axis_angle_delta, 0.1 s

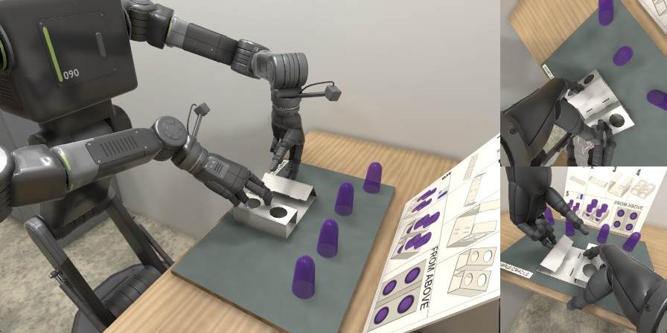R 449 61 921, 3 51 -86, 100 0 4, 96, tips 15 -12 123, 24 106 124, 7 106 125, -10 40 66, -22 39 60. L 510 130 958, 0 -61 -79, 0 -79 61, 96, tips 15 12 123, 24 -104 125, 7 -105 126, -10 -41 66, -21 -39 60. Base. Camera 789 -456 1359, -46 73 -52, 85 52 -3

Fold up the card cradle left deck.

right position: -0.3 -0.1 -1.0; rotation: -0.17 0.98 -0.10 2.4; thumb: 0.0 0.0 0.0; index: 0.0 0.0 0.0; middle: -0.5 -0.6 0.3; ring: 0.0 0.0 0.0; little: 0.0 0.0 0.1
left position: 0.0 0.9 0.7; rotation: 1.00 0.05 0.00 0.5; thumb: 0.0 0.0 0.0; index: 0.0 -0.1 0.0; middle: 0.1 -0.1 0.0; ring: 0.0 0.0 0.0; little: 0.0 0.0 0.0
base: 0.0 0.0 0.0
